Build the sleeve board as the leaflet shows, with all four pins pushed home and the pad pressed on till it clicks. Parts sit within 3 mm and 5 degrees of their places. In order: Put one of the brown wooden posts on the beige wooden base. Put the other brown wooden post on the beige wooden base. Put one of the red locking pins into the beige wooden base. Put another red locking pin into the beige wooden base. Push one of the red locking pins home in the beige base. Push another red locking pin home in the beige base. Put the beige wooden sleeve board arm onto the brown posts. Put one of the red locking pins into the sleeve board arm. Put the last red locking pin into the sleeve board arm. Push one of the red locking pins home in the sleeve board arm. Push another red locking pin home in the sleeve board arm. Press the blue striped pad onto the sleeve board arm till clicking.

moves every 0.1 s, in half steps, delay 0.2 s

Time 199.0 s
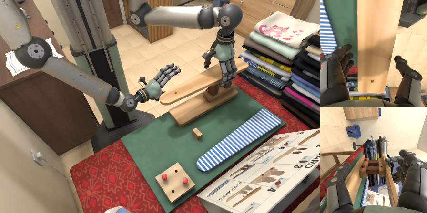C550 R505652416582505556504400503119t500431645i523567647m500567647r477567647e397582380 L549637409497600498448500585104t500562645i523440647m500440647r477440647e474593454

L497500502
L497504502
L497506502
L498500501
L498492501
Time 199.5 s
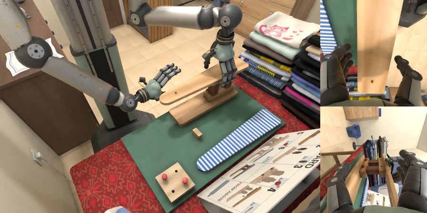C550 R505652416582505556504400503119t500431645i523567647m500567647r477567647e397582380 L549637409497600498448500585105t500562645i523439647m500440647r477440647e474593455

L498484501
L497478499
L499472498497500499500
L499466496495500496500
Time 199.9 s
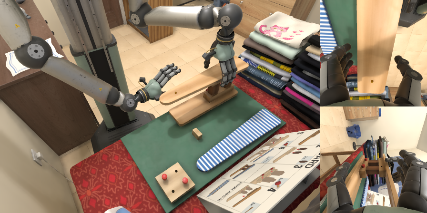C550 R505652416582505556504400503119t500431645i523567647m500567647r477567647e397582380 L549636409497600498448500585105t500562645i523439647m500440647r477440647e474593454

L498466494491500494500
L497470492490500492500
L498478489491500494500
L497486492495500496500
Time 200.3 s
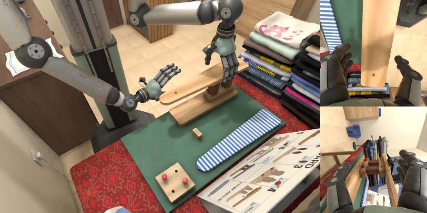C550 R505652416582505556504400503119t500431645i523567647m500567647r477567647e397582380 L550629407500600493448506585105t500562645i523439647m500440647r477440647e471592452

L498492497496500498500
hold
hold
Li500499499
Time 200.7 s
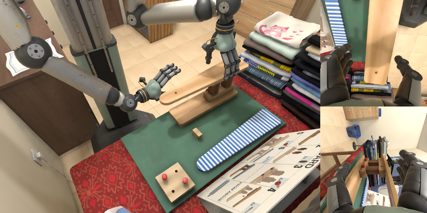C550 R505652416582505556504400503119t500431645i523567647m500567647r477567647e397582380 L550627406503599490448510585105t500562645i523439647m500440647r477440647e470592451

Lt500502500i500493498m500498500r500493499
Lt500507500i500481495m500493500r500481496
Lt500511500i500468489m500489500r500468489
Lt500511500i500468486m500489500r500469486
Lt500507500r500479488
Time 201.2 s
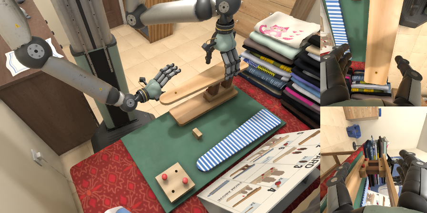C550 R505652416582505556504400503119t500431645i523567647m500567647r477567647e397582380 L550627406503599489448510585114t500566645i523427645m500435647r477427645e470592451

Li500490492m500498500
Li500495496r500494495
Lr500496497
L497498499500498500500t500499500m500502500
